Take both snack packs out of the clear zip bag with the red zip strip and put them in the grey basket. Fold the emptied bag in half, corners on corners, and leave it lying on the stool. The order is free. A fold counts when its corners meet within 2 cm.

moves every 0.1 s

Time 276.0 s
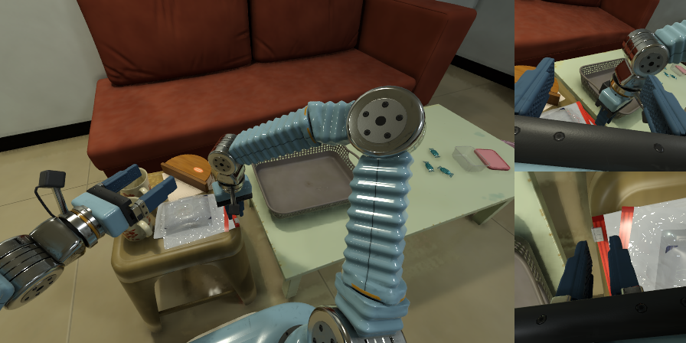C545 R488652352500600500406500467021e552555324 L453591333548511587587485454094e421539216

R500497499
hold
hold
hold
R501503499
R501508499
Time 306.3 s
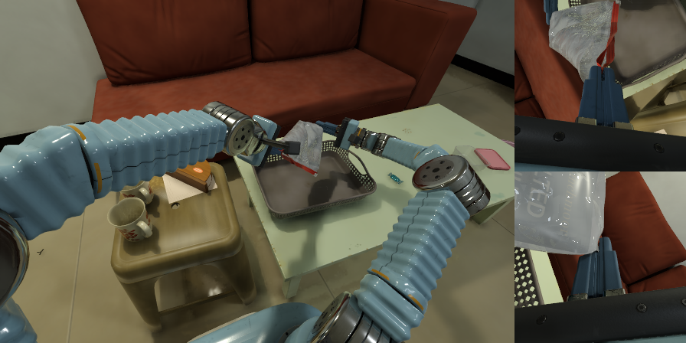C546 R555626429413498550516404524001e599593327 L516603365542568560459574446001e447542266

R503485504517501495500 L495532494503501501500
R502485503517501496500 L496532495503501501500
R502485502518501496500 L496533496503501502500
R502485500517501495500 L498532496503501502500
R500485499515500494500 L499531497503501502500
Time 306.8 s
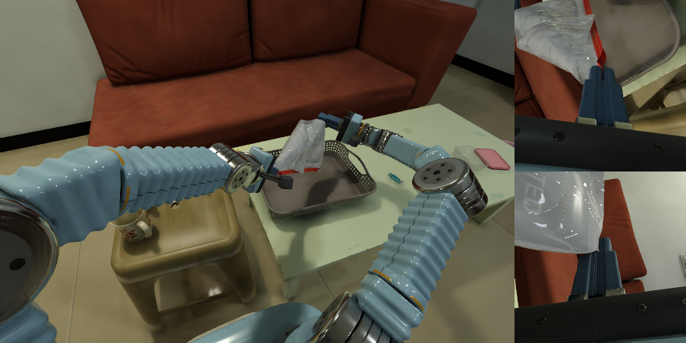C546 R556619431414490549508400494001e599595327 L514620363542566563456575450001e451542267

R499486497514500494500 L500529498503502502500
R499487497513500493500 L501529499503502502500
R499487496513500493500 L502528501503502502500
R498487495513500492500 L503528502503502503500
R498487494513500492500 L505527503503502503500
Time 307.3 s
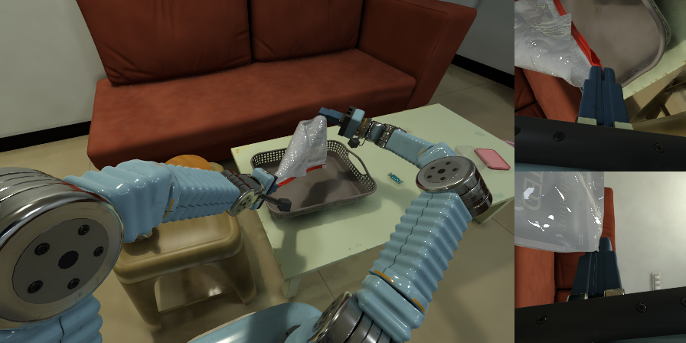C546 R556613429412490547495404471001e599593326 L516636364541565564451575456001e460546271

R498487494513499493500 L505525504502502503500
R497487494513499493500 L507525505502503503500e522514513
R497488494512499493500 L507524506502503502500
R497489494511499494500 L508521506502503502500
R498491495509499495500 L506518506502502502500
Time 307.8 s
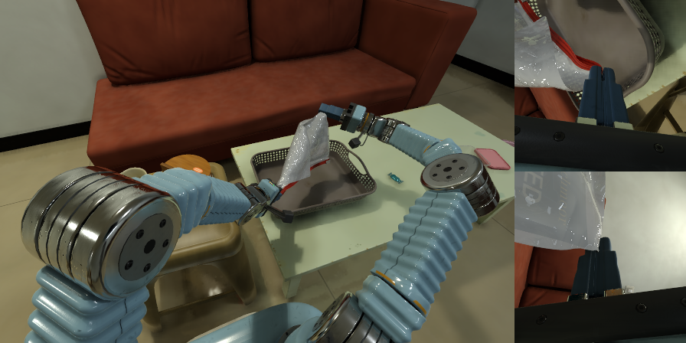C546 R555608427411491544485414452001e600590325 L519648367542564564446574461001e470552278

R498493496507499496500 L505512504501501502500
R499494497 L503507501
R499496498502500499500 L501502500
hold
R500498499
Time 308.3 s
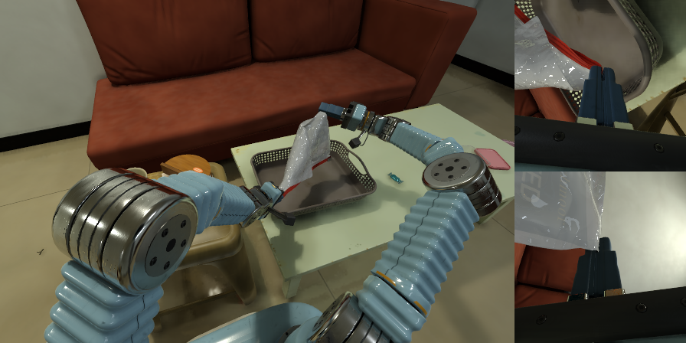C546 R554607426410491543483417447001e600589324 L521651368541565564445574461001e473555280

L500499499
hold
hold
hold
R500497499
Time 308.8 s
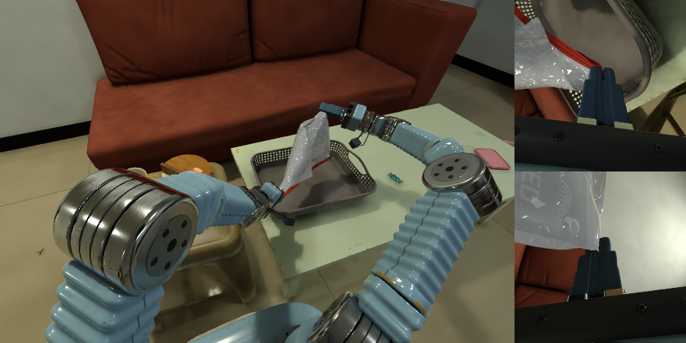C546 R555607426410491543483417448001e600589324 L521652368541565564445574461001e474555280

hold
hold
hold
hold
hold
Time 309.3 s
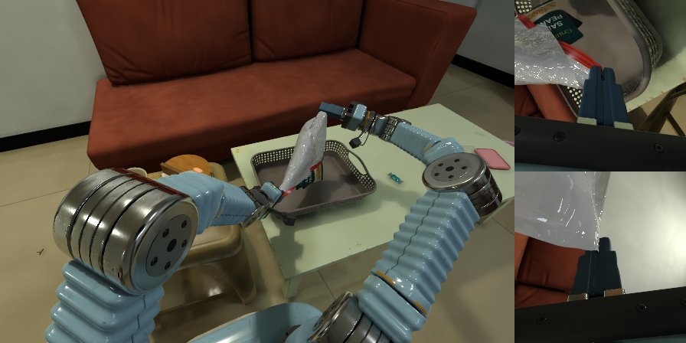C546 R555607426410491543483417448001e600589324 L521652368541565564445574461001e474555280

hold
hold
hold
hold
hold
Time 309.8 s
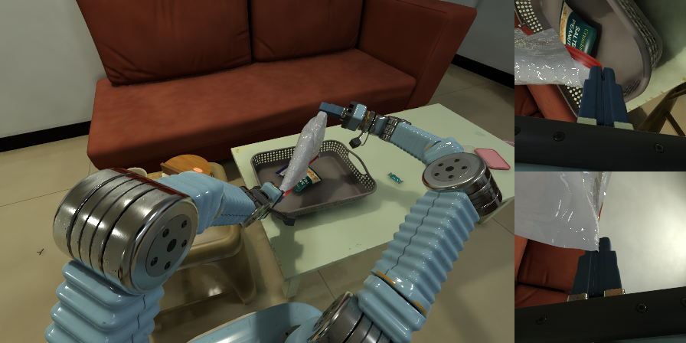C546 R555607426410491543483417448001e600589324 L521652368541565564445574461001e474555280

hold
hold
hold
hold
hold
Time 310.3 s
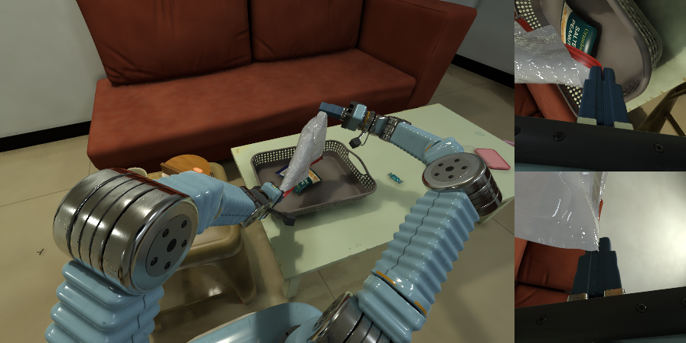C546 R555607426410491543483417448001e600589324 L521652368541565564445574461001e474555280

hold
hold
hold
hold
hold
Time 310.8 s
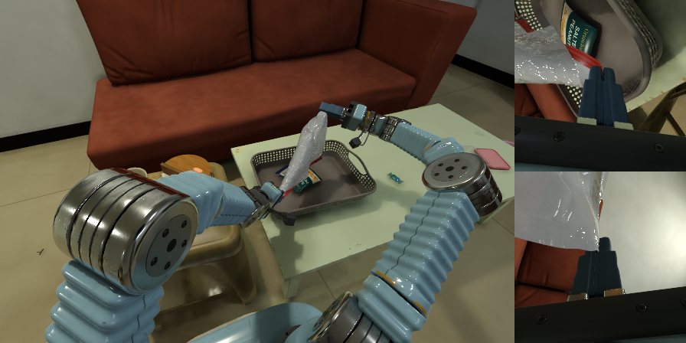C546 R555607426410491543483417448001e600589324 L521652368541565564445574461001e474555280

hold
hold
hold
hold
hold
hold
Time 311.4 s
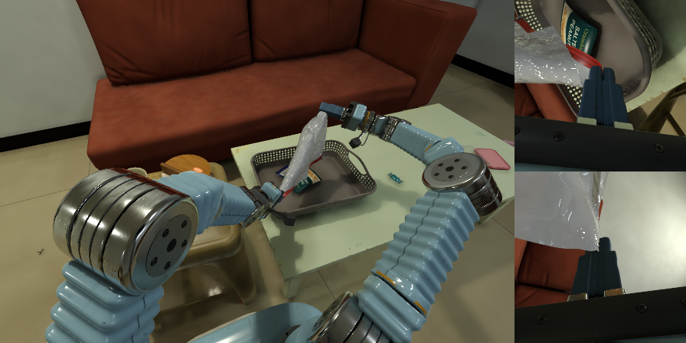C546 R555607426410491543483417448001e600589324 L521652368541565564445574461001e474555280

hold
hold
hold
hold
hold
R498497499498500500500 L497492496
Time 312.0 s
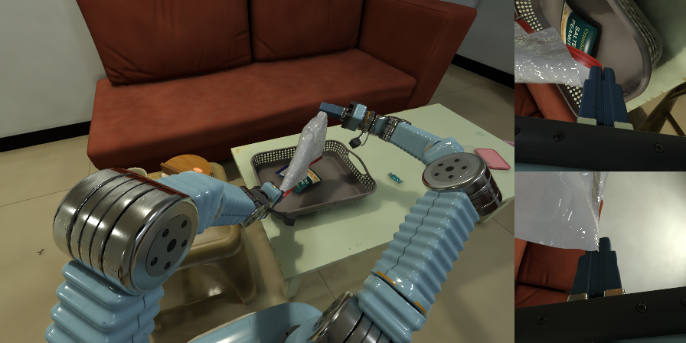C546 R555607426410491543483417448001e600589324 L521652368541565564445574461001e474555280

R497497497495500501500 L493484492
R494495495491500502500 L488473486499500499500
R492495494487501502500 L484463481497499498500
R489494493485501502500 L481457478496499498500
R489495492484500503500 L480454477496499498500
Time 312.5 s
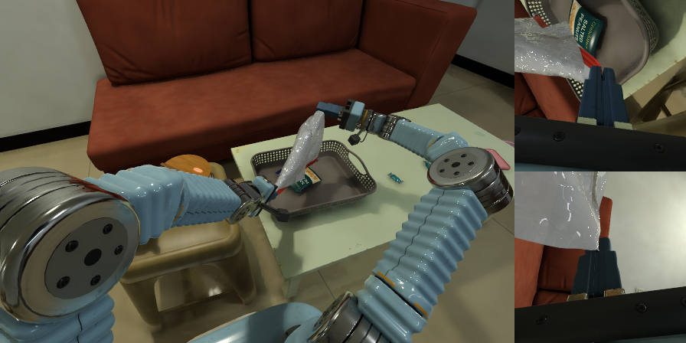C546 R551606424411496545485408463001e599583321 L514638361542566563447574458001e461546271

R488496491484499504500 L479452478497499499500
R487495490485499505500 L480451479497500499500
R485495488485498506500 L480450480496500499500
R483495487485497506500 L479451482496500499500
R481496485485496506500 L479450483496500499500
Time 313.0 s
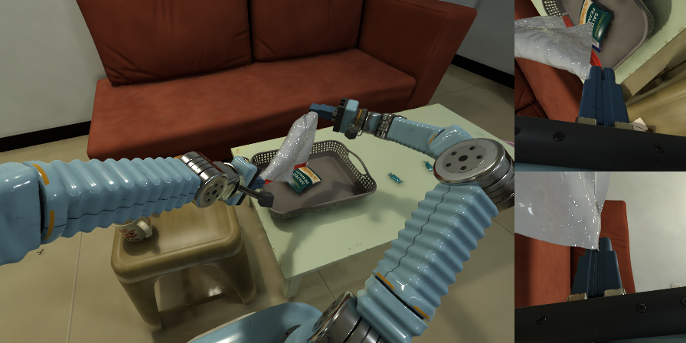C546 R545605419410500543495401490001e596576319 L504614350542568559449572453001e438539256

R479498484486497507500 L478452483496500499500
R475501481485498507500 L476453483495500499500
R472504478484499507500 L474456483495500499500
R468507473484500508500 L471458483494500499500
R466511471483501508500 L469461484493500500500
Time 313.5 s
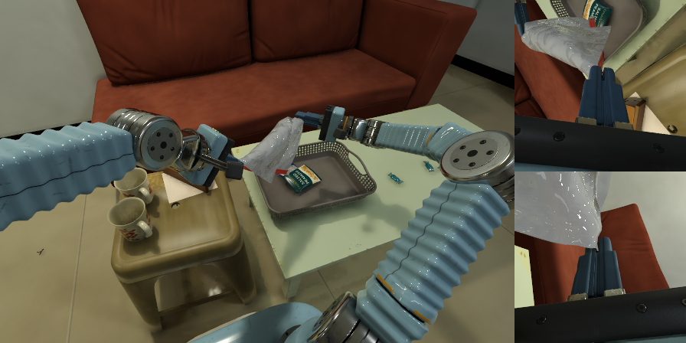C545 R532606409408500540508402517001e594569315 L492591342543572554450569447001e427537241

R463514469483501508500 L467462484493501500500
R460514468483501508500e498492493 L466464485494501500500
R460516467483502508500e499495495 L467467486494500500500
R461517466483501507500e498497498 L470470488493500500500
R462518466482499507500 L474474491493500500500
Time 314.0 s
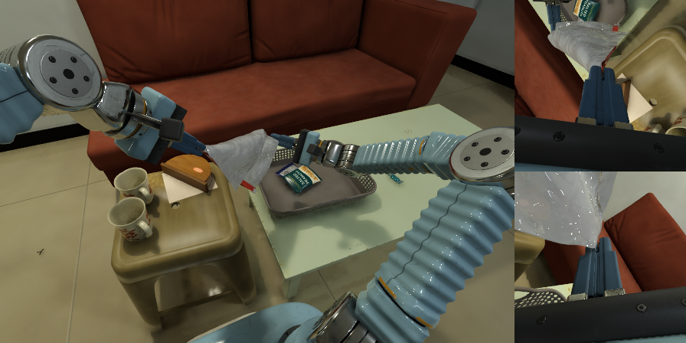C545 R512615393410499543522414545001e593565311 L476574335544578545450563441001e424537233

R463519466482497507500 L478478494494500501500
R463520466483496507500 L481482496494499501500
R464521466483495506500 L483485498494499501500
R464521466483495506500 L485488499494499501500
R465522466483495507500 L487489500494499502500
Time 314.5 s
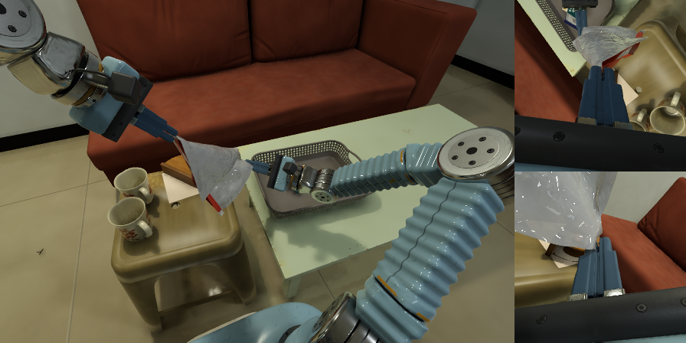C545 R493626376407501537528435571001e593570317 L466566333542583537450555434001e424538236

R466521467483495507500e501527523 L488489500494499502500
R469519469484495506500e500527522 L490490501495499502500
R476514476488496504500 L492492500496500501500
R484509484492498503528 L494495499
R492504492 L497497499499500500500
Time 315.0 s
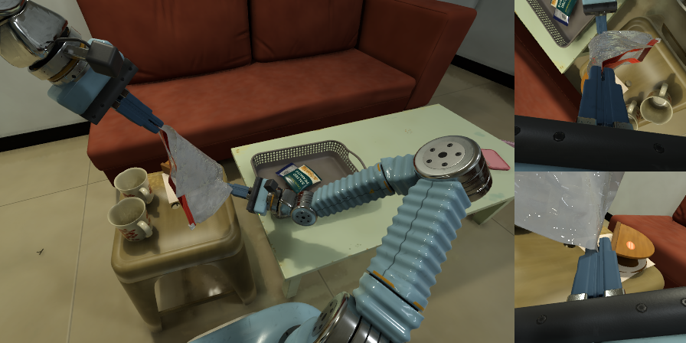C545 R480635362405500531528457586006e592581327 L461562333540586531449549429001e424538241

L499498499
R500499499
R502498499
R511497499498498498500
R522495499495497497500 L500498499
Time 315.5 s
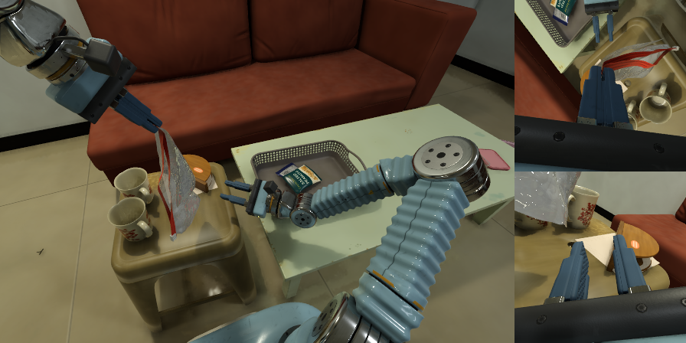C545 R481636362405501530527458587029e593580326 L461562333540587531449549429001e424538241

R531487499491495494500
R533477499488493492500
R526465499487491491500
R517456498486491490500
R511450497485491490500
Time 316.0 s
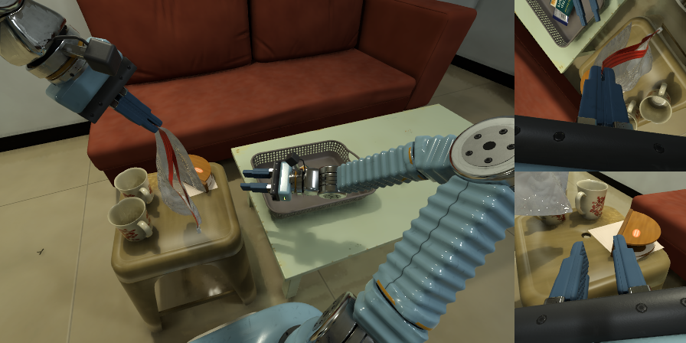C545 R495623362403519516511474596029e586556306 L461562333540587530449548429001e424538241

R509447496485491490500
R509448497486490491500
R509450497487491491500
R507462497490493493500
R504474498493496496500
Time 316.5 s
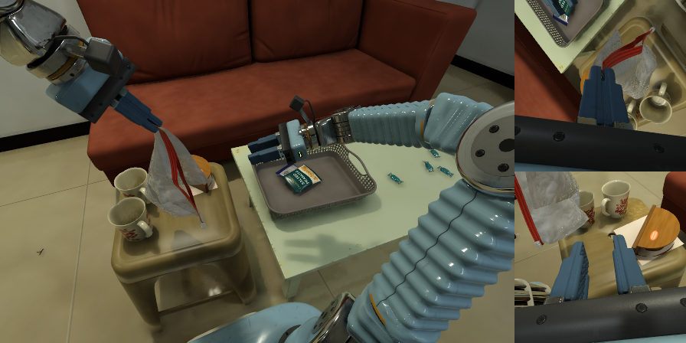C545 R500600360407537496495497600029e574543293 L461562333540586531449549429001e424538241

R502486499
R500494499499499500500
hold
R499498499
hold
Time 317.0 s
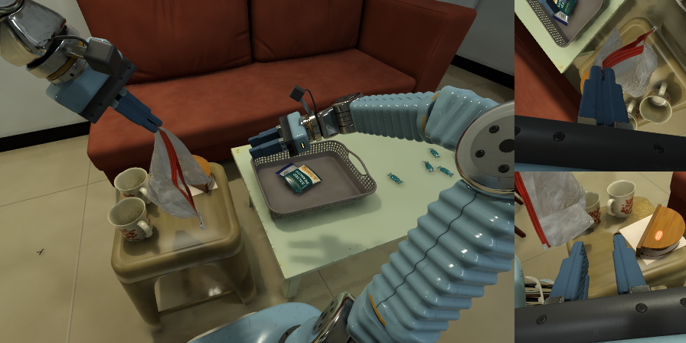C545 R500597360408538494493500600029e573543293 L461562333540586531449549429001e424538241

hold
hold
hold
hold
hold
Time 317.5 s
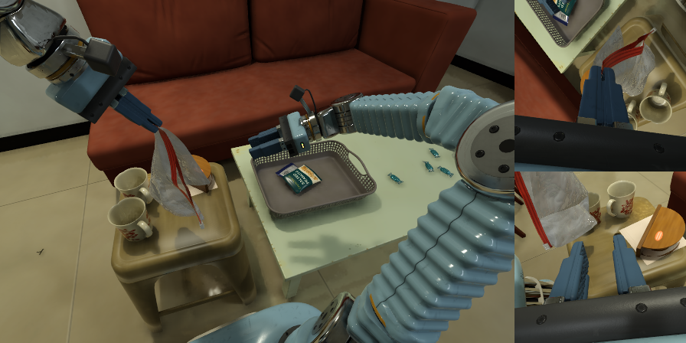C545 R500597360408538494493500600029e573543293 L461562333540586531449549429001e424538241

hold
hold
hold
hold
hold
